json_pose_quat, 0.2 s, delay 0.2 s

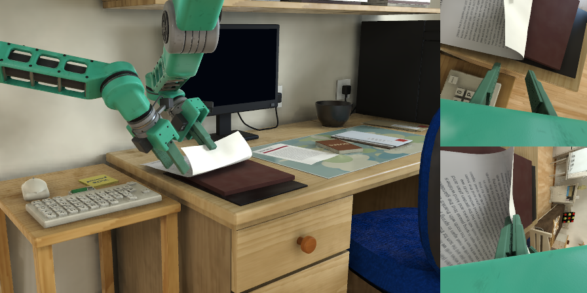R 298 -209 60, -42 -65 -63, -34 -53 78, 1. L 181 -142 51, 44 -36 -82, -64 -77 0, 50. Base. Camera -870 -393 360, 96 14 -23, 14 -99 0
{"right": {"position": [0.298, -0.209, 0.060], "rotation": [0.412, 0.867, -0.254, -0.120], "gripper": 0.001}, "left": {"position": [0.181, -0.142, 0.051], "rotation": [0.101, 0.897, -0.324, 0.283], "gripper": 0.050}, "base": [0.000, 0.000, 0.000]}

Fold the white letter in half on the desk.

{"right": {"position": [0.320, -0.177, 0.050], "gripper": 0.000}, "left": {"rotation": [0.102, 0.897, -0.324, 0.282]}}
